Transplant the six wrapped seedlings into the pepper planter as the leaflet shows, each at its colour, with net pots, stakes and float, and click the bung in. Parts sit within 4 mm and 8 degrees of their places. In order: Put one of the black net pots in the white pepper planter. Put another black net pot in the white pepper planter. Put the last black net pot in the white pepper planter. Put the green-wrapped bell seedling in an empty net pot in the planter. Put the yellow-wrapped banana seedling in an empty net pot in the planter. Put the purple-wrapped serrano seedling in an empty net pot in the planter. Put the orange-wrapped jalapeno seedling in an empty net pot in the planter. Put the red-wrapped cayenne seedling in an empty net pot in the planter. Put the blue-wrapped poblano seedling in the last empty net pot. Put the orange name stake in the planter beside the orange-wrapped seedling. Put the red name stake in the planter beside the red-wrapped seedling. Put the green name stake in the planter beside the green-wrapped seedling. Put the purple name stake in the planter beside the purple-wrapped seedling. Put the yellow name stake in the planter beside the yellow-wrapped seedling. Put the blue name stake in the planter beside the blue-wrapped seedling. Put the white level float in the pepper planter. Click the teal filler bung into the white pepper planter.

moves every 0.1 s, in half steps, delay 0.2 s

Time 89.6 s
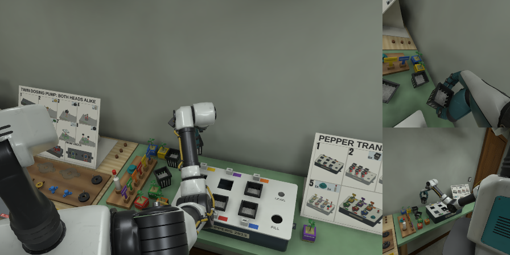C539 R494706487500600501470499595051t515513624i524579625m506579625r490542556l478542551e495694394

R503484452500456500500
R503490452497458501500
R501494451499458502500
R501496451499458502500
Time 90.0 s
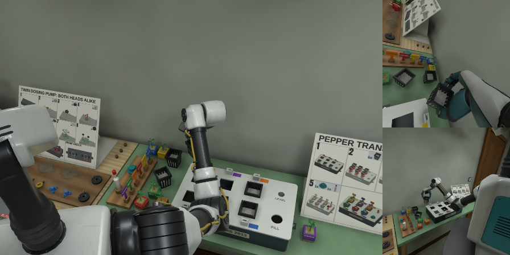C539 R495703478500600501444500583051t515513624i524579625m506579625r490542556l478542551e505693390

R501498451499458502500
R503498452499458502500
R503500452500458500500
R503502452500458500500
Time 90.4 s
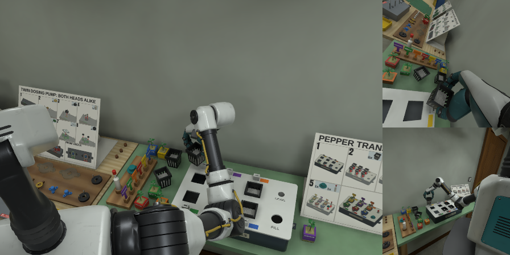C539 R495703469500600501423500564051t515513624i524579625m506579625r490542556l478542551e515692385

R501504455500462500500
R501504462499468502500
R500508471497474501500
R500510481498482499500
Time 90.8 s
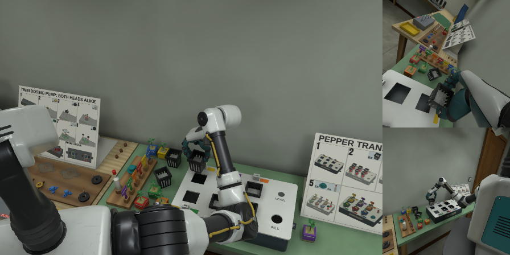C539 R496703461500600501411500545051t515513624i524579625m506579625r490542556l478542551e520691382

R499510487500490500500
R497508493500496500500
hold
hold
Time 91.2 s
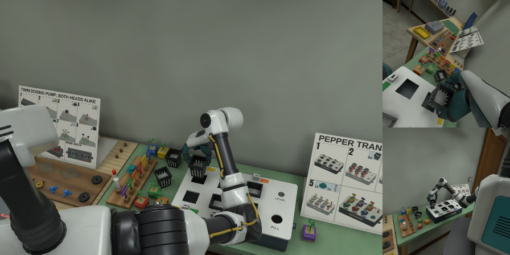C539 R496706458500600500406500535051t515513624i524579625m506579625r490542556l478542551e522690380

hold
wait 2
R499510497500496500500
R501526498500492500500
R501546498
